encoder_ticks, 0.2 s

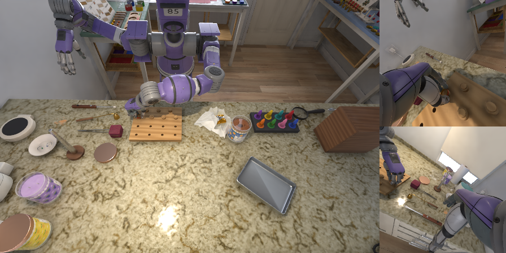R joints 111 119 -36 121 109 -87 18, 297 -437 207, 0 0 -100, 99 -12 0, 96, tips 15 -12 123, 21 106 124, 4 106 125, -13 107 122. L joints 124 1 -82 71 114 -71 -45, 466 -179 39, 0 0 -100, 38 92 0, 15, tips 15 -30 125, 24 -61 126, 6 -61 126, -10 -40 66. Torso joints 329. Base. Camera 1003 16 694, -57 6 -82, 5 100 4
3306,3399,1641,3424,3285,1060,2254,96,15,-12,123,21,106,124,4,106,125,-13,107,122,3464,2062,1113,2860,3347,1244,1536,15,15,-30,125,24,-61,126,6,-61,126,-10,-40,66,329,0,0,2048

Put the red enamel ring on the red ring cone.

3306,3399,1641,3424,3285,1060,2254,96,15,-12,123,21,106,124,4,106,125,-13,107,122,3462,2062,1112,2861,3346,1246,1537,1,16,-36,123,23,-57,125,6,-59,124,-10,-40,64,329,0,0,2048
